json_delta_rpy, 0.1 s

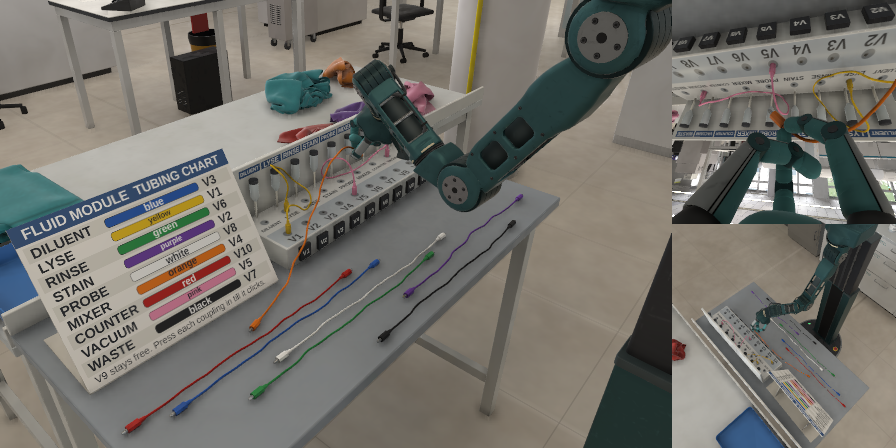R 603 -89 1085, 61 -10 -78, 50 82 28, 15, tips 0 29 107, 8 5 149, -8 5 149. Base. Camera -168 782 1625, 59 -60 -54, -72 -69 0

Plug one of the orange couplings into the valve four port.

{"arm": {"position": {"x": 2.9, "y": 1.1, "z": 0.7}, "rotation": {"roll": 3.0, "pitch": -2.1, "yaw": -1.8}, "grip": 0.01}}
